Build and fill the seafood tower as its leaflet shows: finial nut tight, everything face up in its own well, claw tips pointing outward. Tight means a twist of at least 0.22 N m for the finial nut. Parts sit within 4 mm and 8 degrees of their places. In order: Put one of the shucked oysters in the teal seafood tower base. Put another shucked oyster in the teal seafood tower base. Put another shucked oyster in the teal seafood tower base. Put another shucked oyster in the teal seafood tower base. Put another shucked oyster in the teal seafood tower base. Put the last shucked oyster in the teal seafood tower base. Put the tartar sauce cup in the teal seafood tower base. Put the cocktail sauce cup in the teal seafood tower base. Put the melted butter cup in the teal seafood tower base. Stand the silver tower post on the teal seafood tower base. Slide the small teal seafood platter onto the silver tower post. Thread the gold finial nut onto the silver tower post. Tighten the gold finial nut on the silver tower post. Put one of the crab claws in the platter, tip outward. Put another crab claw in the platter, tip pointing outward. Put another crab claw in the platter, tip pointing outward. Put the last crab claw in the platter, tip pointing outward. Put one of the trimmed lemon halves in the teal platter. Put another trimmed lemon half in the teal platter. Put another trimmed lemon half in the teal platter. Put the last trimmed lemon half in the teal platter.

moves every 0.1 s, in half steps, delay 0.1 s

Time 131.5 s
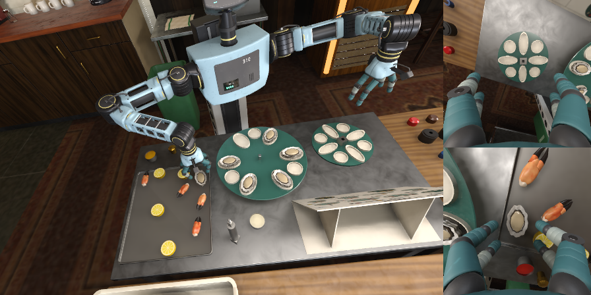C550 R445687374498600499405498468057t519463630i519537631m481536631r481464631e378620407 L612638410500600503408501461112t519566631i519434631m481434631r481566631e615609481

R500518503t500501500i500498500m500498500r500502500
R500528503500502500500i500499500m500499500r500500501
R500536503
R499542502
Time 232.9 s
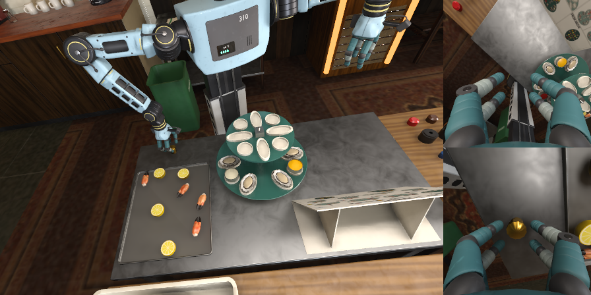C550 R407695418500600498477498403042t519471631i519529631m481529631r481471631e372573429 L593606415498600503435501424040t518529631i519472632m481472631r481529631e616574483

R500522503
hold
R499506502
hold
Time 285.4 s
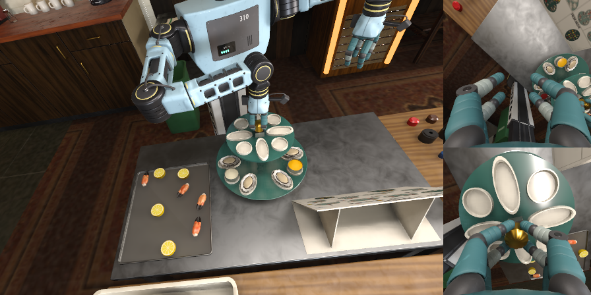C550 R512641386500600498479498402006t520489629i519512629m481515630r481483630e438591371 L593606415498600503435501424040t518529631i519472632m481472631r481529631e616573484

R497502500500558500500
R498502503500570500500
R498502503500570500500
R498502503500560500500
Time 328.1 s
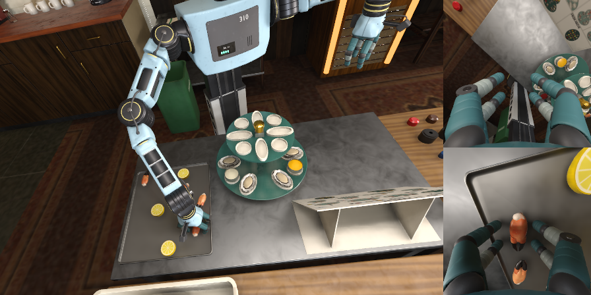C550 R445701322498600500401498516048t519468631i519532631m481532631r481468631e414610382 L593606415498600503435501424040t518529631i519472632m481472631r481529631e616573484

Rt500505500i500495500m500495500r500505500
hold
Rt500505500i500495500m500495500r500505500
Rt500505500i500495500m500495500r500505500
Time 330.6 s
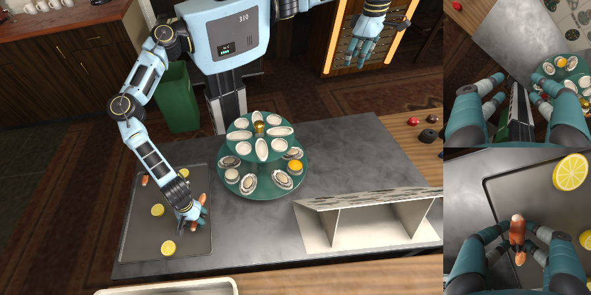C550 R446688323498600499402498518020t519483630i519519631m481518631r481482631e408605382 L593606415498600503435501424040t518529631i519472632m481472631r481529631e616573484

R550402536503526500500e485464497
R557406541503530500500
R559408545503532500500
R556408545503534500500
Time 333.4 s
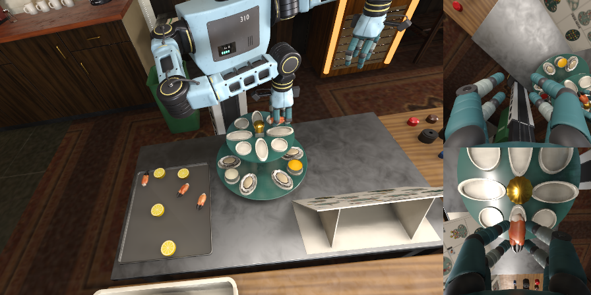C550 R530638388499600501499499600020t519483630i519519631m481518631r481482631e455591372 L593606415498600503435501424040t518529631i519472632m481472631r481529631e616573484

R499540502
R497526500
R496514502
hold
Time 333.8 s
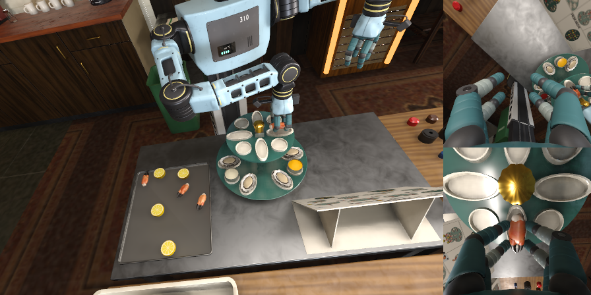C550 R530645389500600501500499600020t519483630i519519631m481518631r481482631e455594373 L593606415498600503435501424040t518529631i519472632m481472631r481529631e616573484

hold
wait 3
R496500499
hold
hold
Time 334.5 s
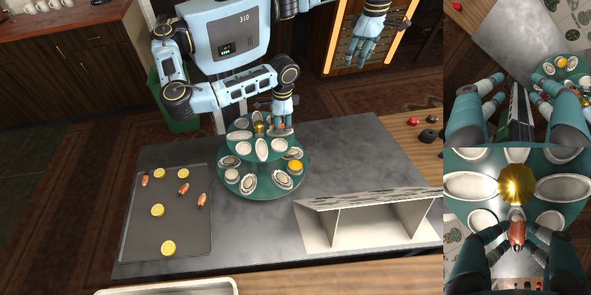C550 R530646389500600501500499600020t519483630i519519631m481518631r481482631e455594373 L593606415498600503435501424040t518529631i519472632m481472631r481529631e616573484

R494498501
hold
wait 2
R497504500500502500500
R496510499
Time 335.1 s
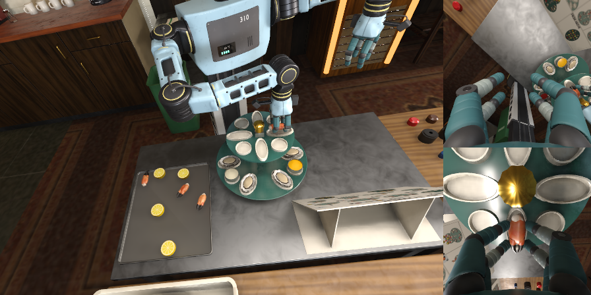C550 R530646389500600501500499600020t519483630i519519631m481518631r481482631e454594373 L593606415498600503435501424040t518529631i519472632m481472631r481529631e616573484

R494512501
R494512501500502500500
R494510501
R497508500
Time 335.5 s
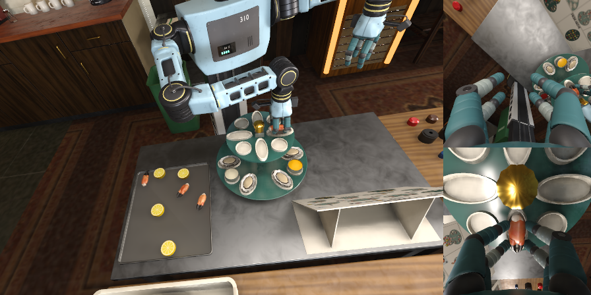C550 R530647388500600502501498600020t519483630i519519631m481518631r481482631e454595373 L593606415498600503435501424040t518529631i519472632m481472631r481529631e616573484

R497504500
hold
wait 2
R497502500t500506498i500487495m500487495r500512496
Rt500502500i500496499m500496499r500504499
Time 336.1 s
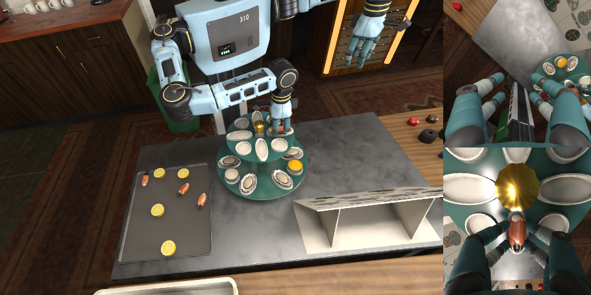C550 R530648388500600502501498600020t519483630i519519631m481518631r481482631e454596373 L593606415498600503435501424040t518529631i519472632m481472631r481529631e616573484

Rt500499500i500501500m500501500r500499500
Rt500497500i500504500m500503500r500497500
R496502502t500495500i500505500m500505500r500495500
Rt500490500i500510500m500512500r500490500
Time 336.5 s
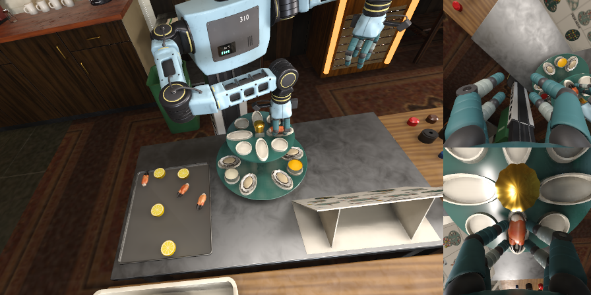C550 R530649388500600502501498600023t519481631i519520631m481519631r481480631e454596373 L593606415498600503435501424040t518529631i519472632m481472631r481529631e616573484

Ri500508500m500513500
Ri500505500m500514501r500495500
Rm500505500
Rm500499500
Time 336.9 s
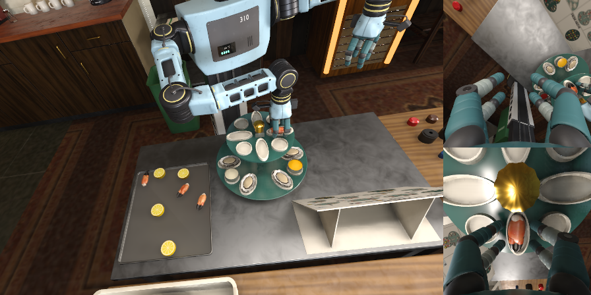C550 R529649388500600502501498600041t519471631i519529631m481530631r481471631e454596373 L593606415498600503435501424040t518529631i519472632m481472631r481529631e616573484

Rm500497500
hold
hold
hold
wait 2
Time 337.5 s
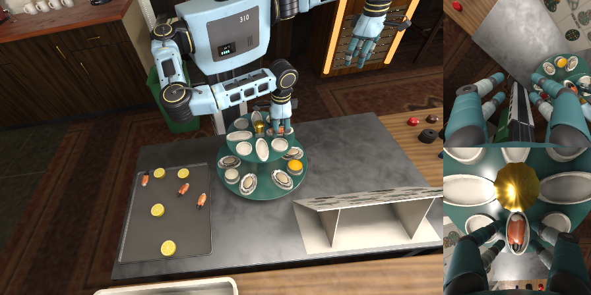C550 R530649388500600502501498600042t519471631i519529631m481529631r481471631e454596373 L593606415498600503435501424040t518529631i519472632m481472631r481529631e616573484

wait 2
R497498500500498500500
R498496503500496500500t500505500i500495500m500495500r500505500
hold
Ri500495500r500505500
Rt500505500i500495500m500495500r500505500
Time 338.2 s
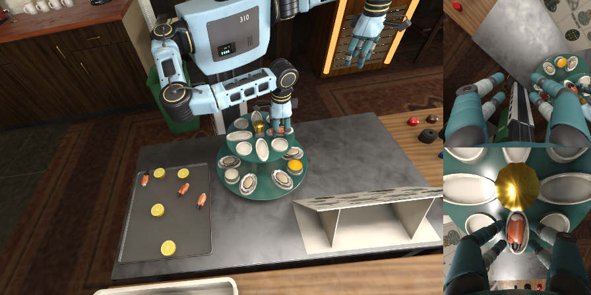C550 R530649389499600502499498600034t519475631i519525631m481526631r481475631e454596373 L593606415498600503435501424040t518529631i519472632m481472631r481529631e616573484

R497498500t500505500i500495500m500495500r500505500
Ri500495500r500505500
Rt500505500i500495500m500495500r500505500
Rt500505500i500495500m500496500r500505500
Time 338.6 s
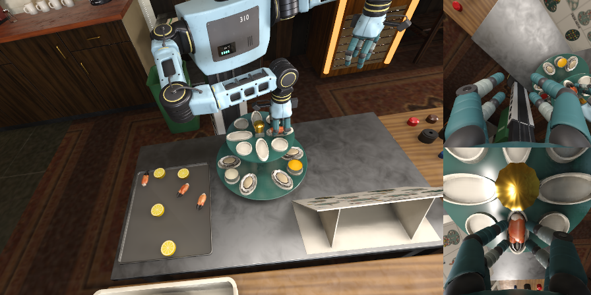C550 R530648389499600502499498600025t519480631i519520631m481521631r481480631e454596373 L593606415498600503435501424040t518529631i519472632m481472631r481529631e616573484

Rt499500500i500501500m500498500r500501500
Rt499502499i500495498m500495498r500505498
Rt500505498i500489496m500490497r500510496
Rt500509497i500485495m500487495r500514495
hold
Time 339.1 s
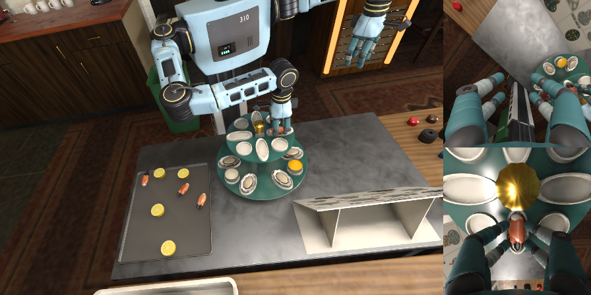C550 R530648389499600502499498600021t519481631i519519631m481519631r481481631e454596373 L593606415498600503435501424040t518529631i519472632m481472631r481529631e616573484

Ri500488496
hold
Rt500504499i500494498m500494498r500506498
Rt500499500i500499500m500501500r500499500
Rt500498500i500502500m500502500r500498500
Rt500496500i500504500m500504500r500496500
Rt500491500i500510500m500509500r500491500
Rt500491500i500510500m500509500r500491500
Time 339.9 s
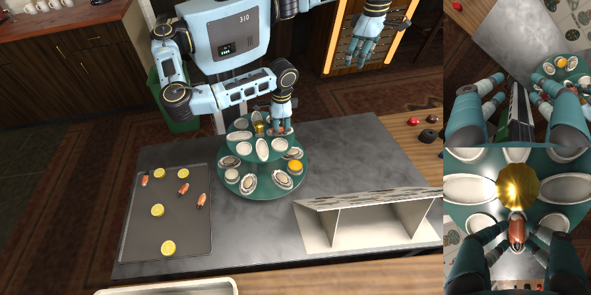C550 R530648389499600502499498600025t519479631i519520631m481521631r481479631e454596373 L593606415498600503435501424040t518529631i519472632m481472631r481529631e616573484

Rt500494500i500507500m500506500
Rr500497500
hold
hold
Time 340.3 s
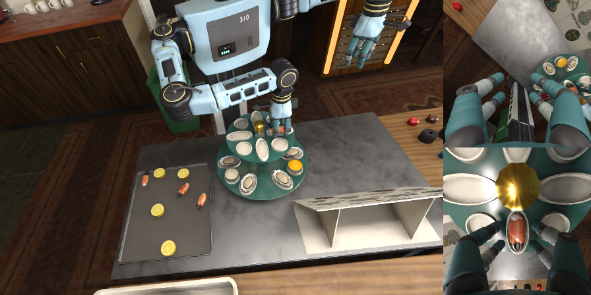C550 R530648389499600502499498600042t519471631i519529631m481529631r481471631e454596373 L593606415498600503435501424040t518529631i519472632m481472631r481529631e616573484

R498486503
R499472502
R499450502
R494434498
R475418494500494500500
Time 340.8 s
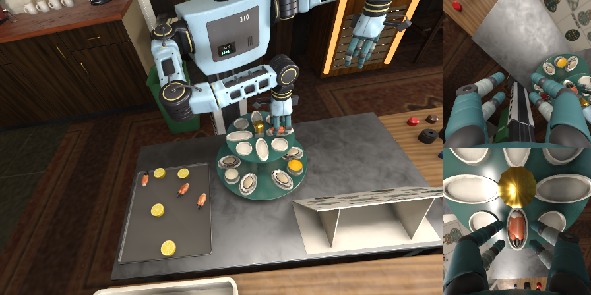C550 R530645389499600502499498600042t519471631i519529631m481529631r481471631e454594373 L593606415498600503435501424040t518529631i519472632m481472631r481529631e616573484

R449416488500486500500
R420436481500478500500
R396464474500472500500
R383488467502468501500
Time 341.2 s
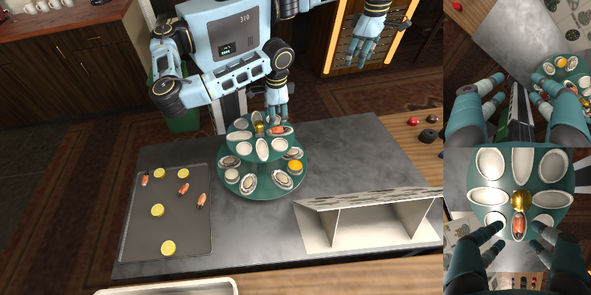C550 R523632387500600501493499600042t519471631i519529631m481529631r481471631e449589371 L593606415498600503435501424040t518529631i519472632m481472631r481529631e616573484

R375500464502466501500
R374504463500464503500
R374506463500464503500
R374508466500464503500
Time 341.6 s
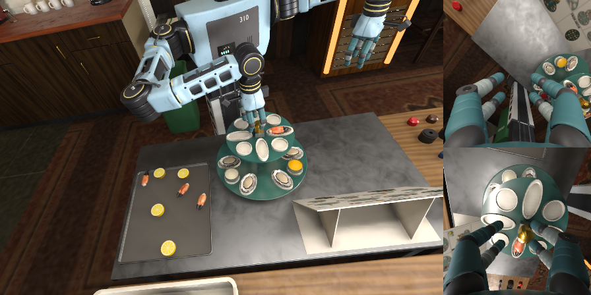C550 R504630381500600501474499597042t519471631i519529631m481529631r481471631e428589371 L593606415498600503435501424040t518529631i519472632m481472631r481529631e616573484

R375512468500464503500
R375516471499464502500
R374522476500464503500
R374530483500464503500
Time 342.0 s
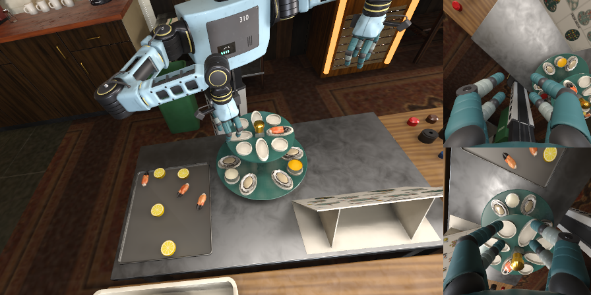C550 R483632375500600501455499589042t519471631i519529631m481529631r481471631e407588378 L593606415498600503435501424040t518529631i519472632m481472631r481529631e616573484

R375534488502464501500
R375538491500464500500
R375538491499464502500
R376538494499464502500
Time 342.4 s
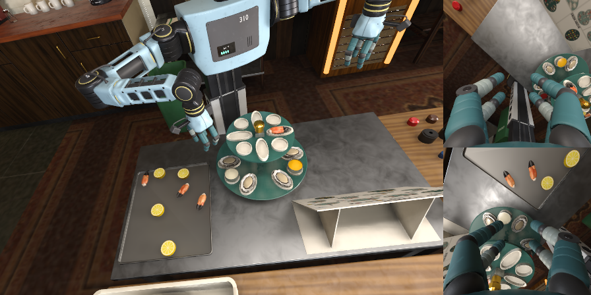C550 R462638372500600501437499578042t519471631i519529631m481529631r481471631e389586392 L593606415498600503435501424040t518529631i519472632m481472631r481529631e616573484

R378538498499464502500
R382540503499464502500
R386544511499464502500
R387548517499464502500
